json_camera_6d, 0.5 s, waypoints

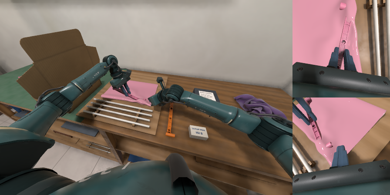R 27 12 594, -45 14 88, 79 -41 46, 0. L -119 -26 624, 33 77 54, -56 62 -54, 15. Base. Head 15 42. Camera 431, 0 -74 -67
{"right": {"position": [0.027, 0.012, 0.594], "rotation": [-0.427, -0.901, -0.078, 0.785, -0.413, 0.461], "gripper": 0.000}, "left": {"position": [-0.119, -0.026, 0.624], "rotation": [0.755, 0.122, -0.645, -0.565, 0.622, -0.543], "gripper": 0.015}, "base": [0.000, 0.000, 0.000], "head": [0.262, 0.732]}

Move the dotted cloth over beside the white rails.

{"right": {"position": [0.027, 0.022, 0.600], "rotation": [-0.436, -0.898, -0.054, 0.785, -0.409, 0.465], "gripper": 0.000}, "left": {"position": [-0.120, -0.040, 0.614], "rotation": [0.723, 0.173, -0.669, -0.492, 0.809, -0.322], "gripper": 0.000}, "base": [0.000, 0.000, 0.000], "head": [0.262, 0.731]}
